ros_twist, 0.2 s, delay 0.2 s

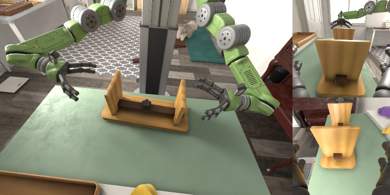R 552 -263 184, 0 93 -38, 100 0 0, 126, tips 18 -87 138, 18 87 139, -18 87 139, -18 -86 139. L 552 215 171, 0 -100 0, -100 0 0, 126, tips 18 91 135, 18 -91 136, -18 -91 136, -18 91 136. Base. Camera 952 26 572, -67 -5 -74, -12 99 4

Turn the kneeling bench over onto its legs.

right_twist: {linear: {x: 0.003, y: -0.008, z: -0.004}, angular: {x: 0.00, y: 0.00, z: 0.00}}
right_gripper: {position: 0.126}
right_thumb: {thumb_x: 0.000, thumb_y: 0.000, thumb_z: 0.000}
right_index: {index_x: 0.000, index_y: 0.000, index_z: 0.000}
right_middle: {middle_x: 0.000, middle_y: 0.000, middle_z: 0.000}
right_ring: {ring_x: 0.000, ring_y: 0.000, ring_z: 0.000}
left_twist: {linear: {x: 0.004, y: -0.008, z: -0.001}, angular: {x: 0.00, y: 0.00, z: 0.00}}
left_gripper: {position: 0.126}
left_thumb: {thumb_x: 0.000, thumb_y: 0.000, thumb_z: 0.000}
left_index: {index_x: 0.000, index_y: 0.000, index_z: 0.000}
left_middle: {middle_x: 0.000, middle_y: 0.000, middle_z: 0.000}
left_ring: {ring_x: 0.000, ring_y: 0.000, ring_z: 0.000}
cmd_vel: {linear: {x: 0.000, y: 0.003}, angular: {z: -0.01}}
